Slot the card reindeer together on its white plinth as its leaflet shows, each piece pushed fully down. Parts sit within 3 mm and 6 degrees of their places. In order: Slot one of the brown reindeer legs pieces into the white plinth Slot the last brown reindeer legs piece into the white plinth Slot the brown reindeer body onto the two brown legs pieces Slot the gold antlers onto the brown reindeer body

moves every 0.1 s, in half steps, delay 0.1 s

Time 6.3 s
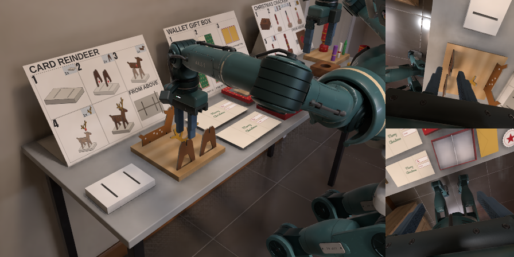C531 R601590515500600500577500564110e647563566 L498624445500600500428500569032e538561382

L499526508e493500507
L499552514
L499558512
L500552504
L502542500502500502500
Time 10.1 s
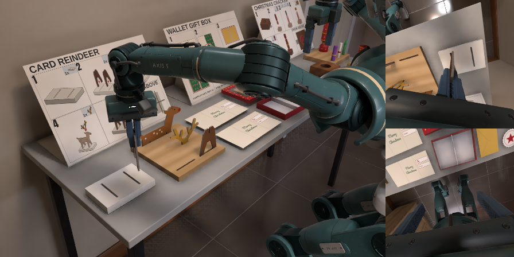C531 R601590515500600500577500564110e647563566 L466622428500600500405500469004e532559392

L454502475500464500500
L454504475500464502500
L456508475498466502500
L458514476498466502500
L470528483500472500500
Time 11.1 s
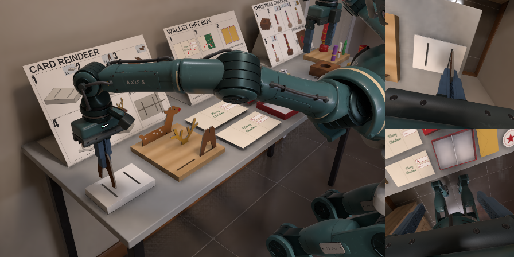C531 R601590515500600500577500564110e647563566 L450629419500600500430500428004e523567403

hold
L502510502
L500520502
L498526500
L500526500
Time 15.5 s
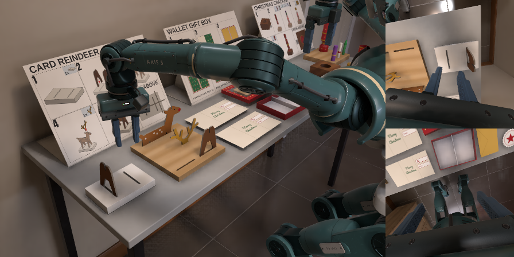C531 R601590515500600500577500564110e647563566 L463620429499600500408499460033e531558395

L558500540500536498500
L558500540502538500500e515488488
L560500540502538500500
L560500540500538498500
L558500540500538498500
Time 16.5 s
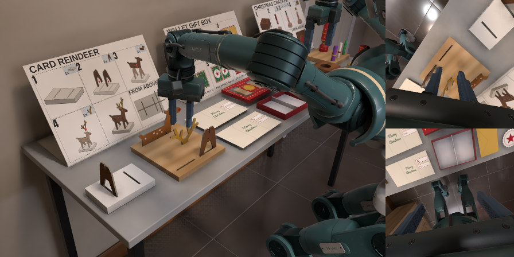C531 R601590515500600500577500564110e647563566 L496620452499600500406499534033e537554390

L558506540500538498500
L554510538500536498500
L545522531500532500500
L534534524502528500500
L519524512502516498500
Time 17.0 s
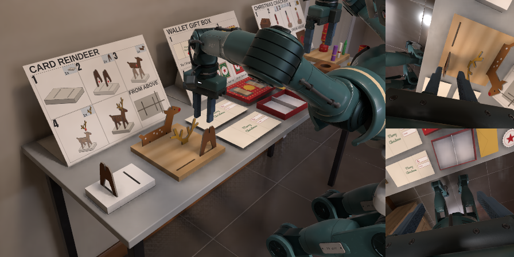C531 R601590515500600500577500564110e647563566 L511623462499600500423499564033e535553393

L506508503
L502500500500500500500
L500500500
L500504500
L500524500
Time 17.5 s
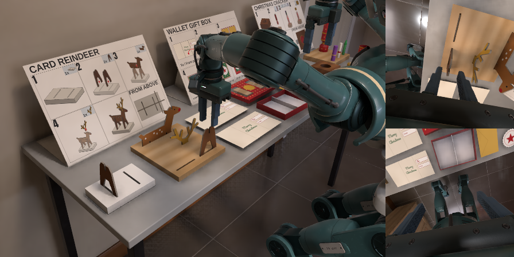C531 R601590515500600500577500564110e647563566 L514626464499600500428499569033e534554394

L502544502
L502550502
L502546500
L500538498
L500528498
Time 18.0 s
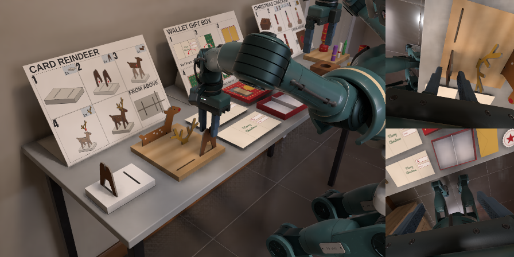C531 R601590515500600500577500564110e647563566 L514636464500600500428500569033e531556395

L500514500
hold
hold
L500498500500500500468
hold
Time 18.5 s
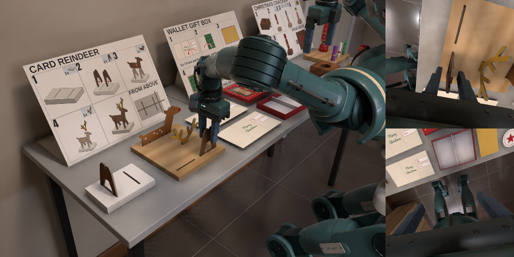C531 R601590515500600500577500564110e647563566 L514640464499600500428499569033e530558396

hold
hold
hold
hold
hold
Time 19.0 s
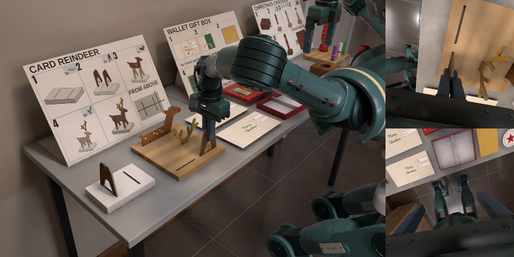C531 R601590515500600500577500564110e647563566 L514640464499600500428499569004e530558396

hold
L500488500
L500474500500498500500
L498462500500490500500
L494454497500478500500
L485452492500470500500
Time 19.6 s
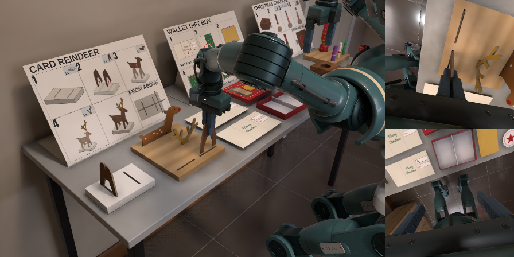C531 R601590515500600500577500564110e647563566 L514633464499600500424499565004e532556395

L475456485500466500500
L466464478500464500500e517484492
L460472476500464500500
L455482473500464500500
L453492471498464500500
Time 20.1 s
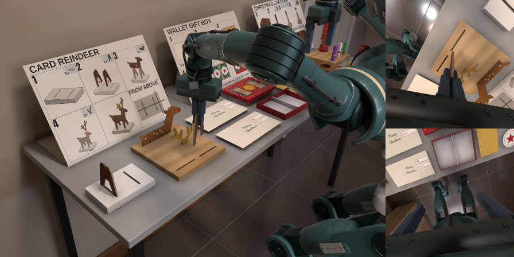C531 R601590515500600500577500564110e647563566 L506623459499600501407499537004e537552392

L453496471498464502500
L453500471500464502500
L451500471500464500500
L451500471500464500500
L451500469500464502500
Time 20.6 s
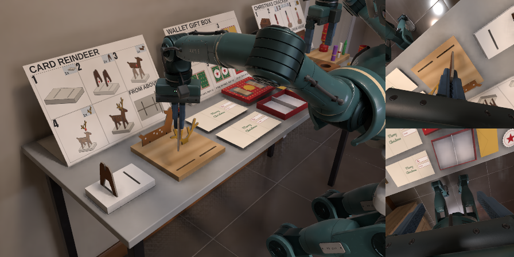C531 R601590515500600500577500564110e647563566 L492622451500600501400500503004e537553391

L453500469500464502500
L453502471498466500500
L451502471498466500500
L451500471500464500500
L453500471500464502500
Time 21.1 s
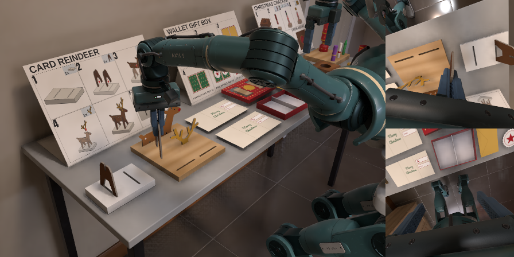C531 R601590515500600500577500564110e647563566 L479622442500600500405500469004e535554393

L453502471500464502500
L451504471500464502500
L451508471500464500500
L455514473500466500500
L468528479500472500500e486510517
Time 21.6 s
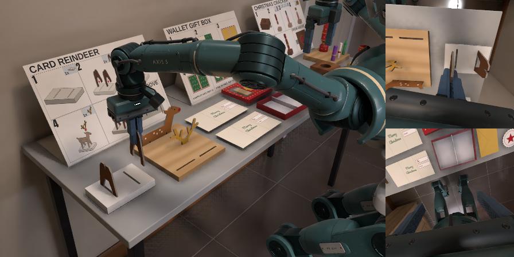C531 R601590515500600500577500564110e647563566 L465624434500600500421500438004e531556397

L481540488500480502500e489510511
L490528495500488502500
hold
hold
hold
L502508500
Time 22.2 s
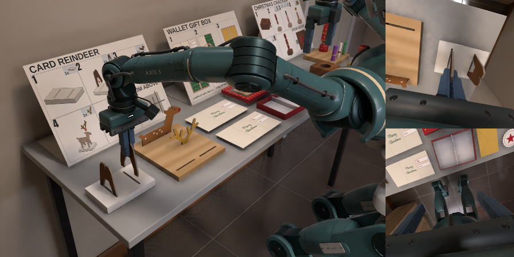C531 R601590515500600500577500564110e647563566 L462630432499600500430500428004e528559399

L504518500
L502524500
L500522500
L500516500
L500510500
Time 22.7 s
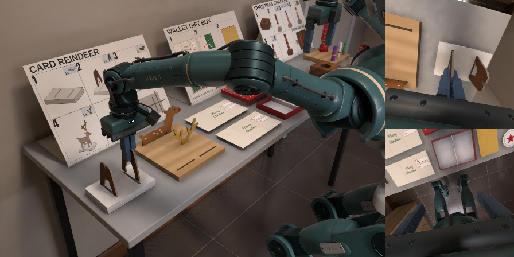C531 R601590515500600500577500564110e647563566 L462634432499600500430500429004e527560399

L500506498
hold
L500502500
L502502502
L500502502
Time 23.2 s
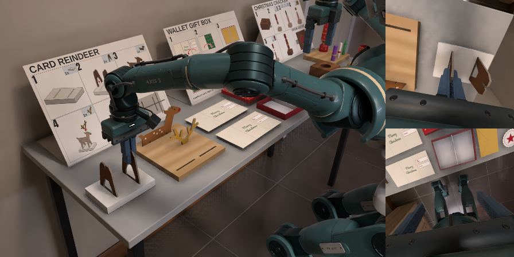C531 R601590515500600500577500564110e647563566 L462636432499600501430500429004e527561398

L500502500
L500502500
hold
hold
L500506500
L500512500
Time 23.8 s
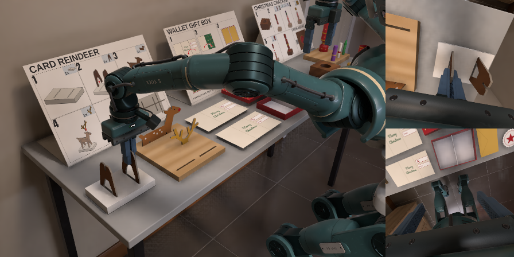C531 R601590515500600500577500564110e647563566 L462636432499600500430500429004e527561399

L500514500
L500512500
hold
hold
hold
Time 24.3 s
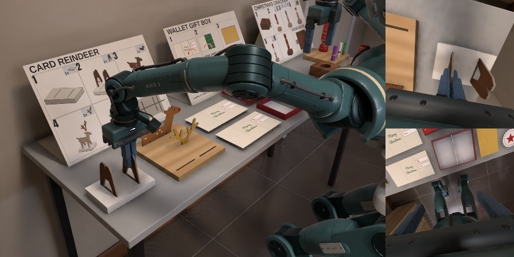C531 R601590515500600500577500564110e647563566 L462639432499600500430500429004e526562399

L500502500500500500529
L500498500
hold
hold
hold
hold
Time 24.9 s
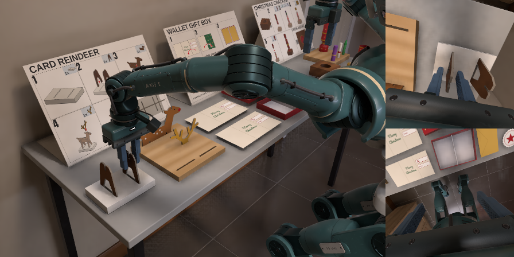C531 R601590515500600500577500564110e647563566 L462639432499600500430500429032e526562399

hold
hold
hold
L500462500
L500426502500504500500
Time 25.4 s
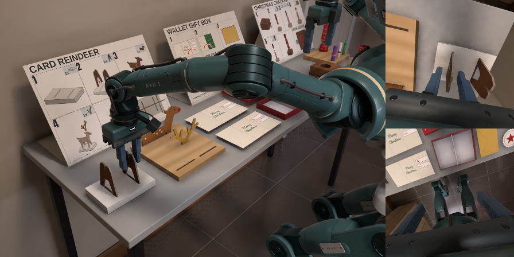C531 R601590515500600500577500564110e647563566 L462639432499600500430500429033e526562399

L503428512500516500500
L506452523500530500500
L509470533500538500500
L512480541498538500500
L513490548498538498500
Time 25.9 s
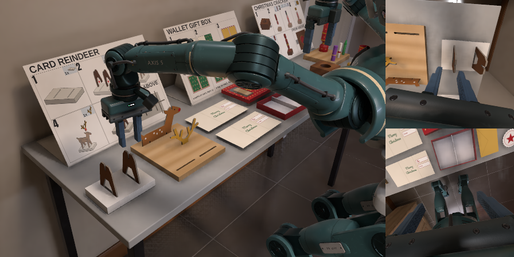C531 R601590515500600500577500564110e647563566 L463623436499600501417499444033e529557400

L513494550500538498500
L513498550502536500500
L513498550502536500500e498492524
L511498549500538500500
L513500548500538500500
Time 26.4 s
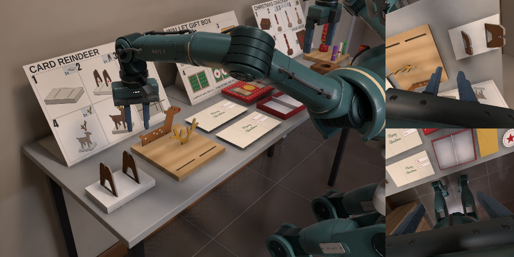C531 R601590515500600500577500564110e647563566 L467622448499600500404499473033e527556406

L513502548500538500500
L513500550500538500500
L513500550500536500500
L513500550502536500500
L513504548502538498500
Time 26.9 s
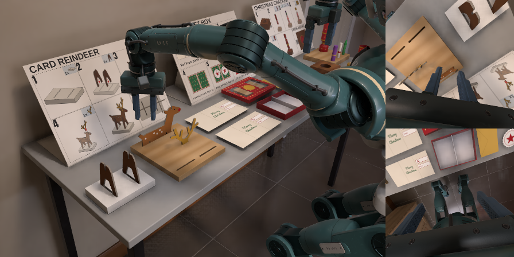C531 R601590515500600500577500564110e647563566 L470622463499600500401499513033e526555413

L513506548500538498500
L511512547500538500500
L511518545500536500500
L510526539500536500500
L509534533502536500500
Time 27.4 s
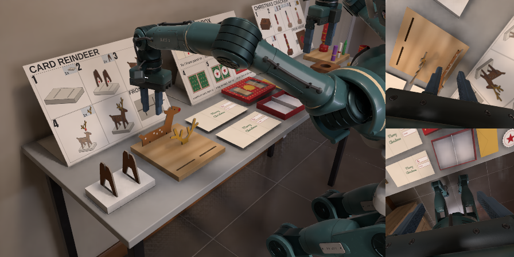C531 R601590515500600500577500564110e647563566 L474624477499600500412500547033e523556422

L506544521502534500500
L503546508500528500500
L502528502500516500500
L500508502
L500500500
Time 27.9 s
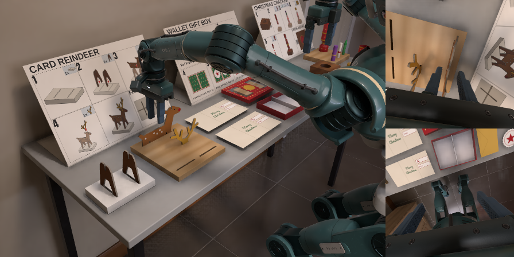C531 R601590515500600500577500564110e647563566 L475634482499600500428499569033e521560425

L500500500500500500500
L500504500
L500522500
L502542500
L502548500
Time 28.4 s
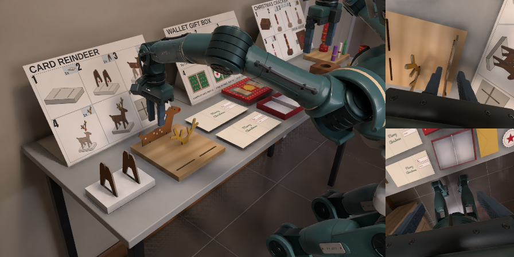C531 R601590515500600500577500564110e647563566 L475636482499600500428499570033e521561425

L500542500
L500534500
L500526498
L500512500
L500504500
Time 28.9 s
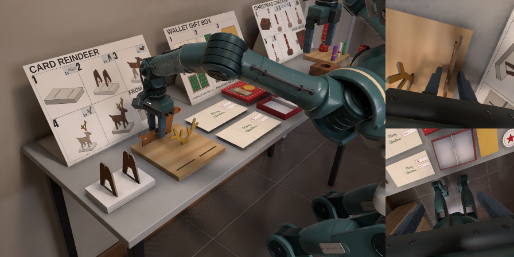C531 R601590515500600500577500564110e647563566 L475647482499600500428499570033e519565426

hold
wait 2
L500498500500500500468
hold
L500500500
hold
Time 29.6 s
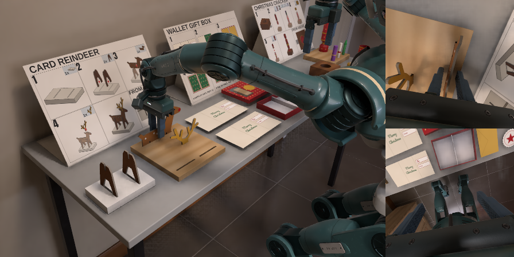C531 R601590515500600500577500564110e647563566 L475647482499600500428499570022e519565426

hold
hold
hold
hold
L500488500
L500474500
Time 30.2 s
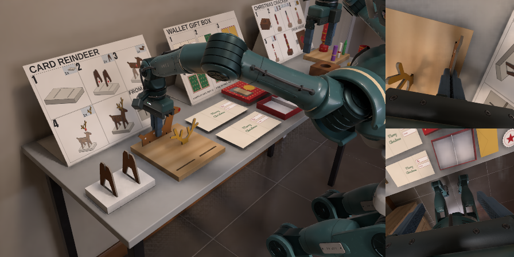C531 R601590515500600500577500564110e647563566 L475647482499600500428499569003e519565426

L500462500
L500452500
L498436498
L497418492
L494410481
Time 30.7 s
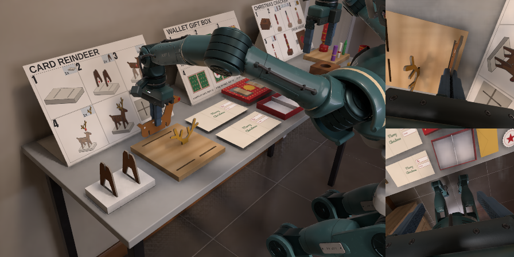C531 R601590515500600500577500564110e647563566 L475638482499600500428499570003e521561424

L489410471
L481422452
L475438435
L470464418e509498457
L469486410500502500500
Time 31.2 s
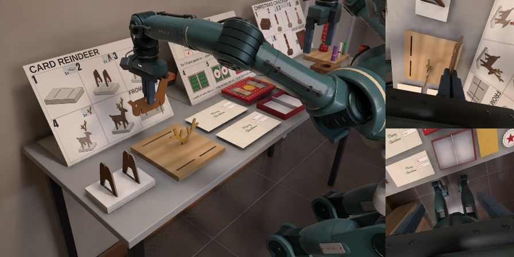C531 R601590515500600500577500564110e647563566 L471613471499600501428499570003e524556417

L468496406
L466500406
L466500406498500500500
L468502406
L467508408
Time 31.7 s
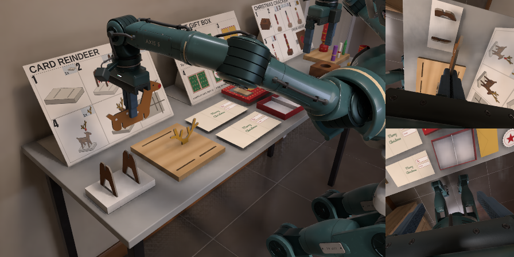C531 R601590515500600500577500564110e647563566 L462611445499600501429499570003e525560403

L469516414
L478530439
L487542467
L495530485
hold
